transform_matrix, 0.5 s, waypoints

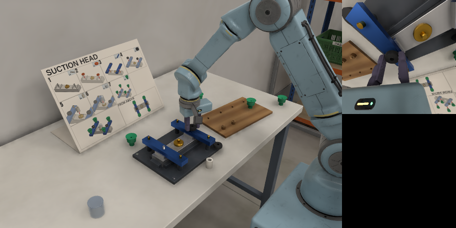R 511 80 936, 0 0 -100, 37 93 0, 28. Base. Camera -38 772 1535, 57 -63 -53, -74 -67 0
matrix: -0.929 0.369 0.002 0.511 0.369 0.929 -0.004 0.080 -0.003 -0.003 -1.000 0.936; gripper: 0.028
base: 0.000 0.000 0.000

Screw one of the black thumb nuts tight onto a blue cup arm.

matrix: -0.019 1.000 -0.004 0.519 1.000 0.019 -0.002 0.068 -0.002 -0.004 -1.000 0.934; gripper: 0.021
